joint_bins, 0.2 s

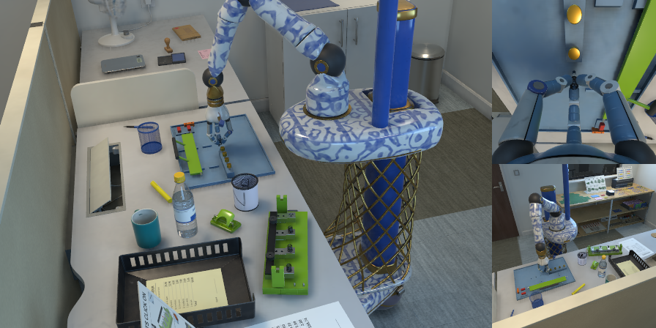R joints 42 48 11 115 -26 20 19, 399 -219 58, -1 0 -100, 87 -49 -1, 10, tips 0 -12 147, 11 6 147, -12 7 148. Torso joints 593. Base. Camera 635 1588 1106, -15 -83 -54, -97 22 -6

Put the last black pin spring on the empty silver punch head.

131 120 132 131 130 134 126 0 128 128 128 128 128 128 128 128 128 128 128 128 128
